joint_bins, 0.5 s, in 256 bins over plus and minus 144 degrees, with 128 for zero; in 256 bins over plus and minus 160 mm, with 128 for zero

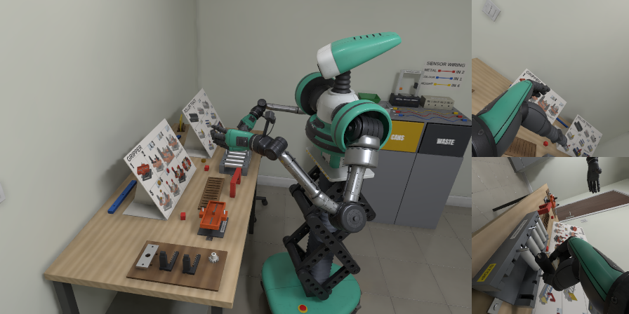R joints -43 38 47 113 108 -65 -109, 320 -437 946, 58 0 -81, 30 93 21, 11, tips 13 27 124, 16 61 125, 6 45 62, -10 43 56, -22 42 51. L joints 16 31 -3 129 69 -50 68, 460 78 1226, 9 -99 -10, -100 -9 -2, 96, tips 15 12 123, 21 -106 124, 4 -106 125, -13 -107 122, -28 -104 102. Torso joints 334. Base. Camera 629 1160 1686, -16 -87 -47, -99 16 3

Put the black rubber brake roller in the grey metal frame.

128 127 128 127 128 128 126 0 128 128 128 128 128 128 128 128 128 128 128 128 128 128 128 128 128 128 128 128 128 128 255 128 128 128 128 128 128 128 128 128 128 128 128 128 128 128 128 128 128 128
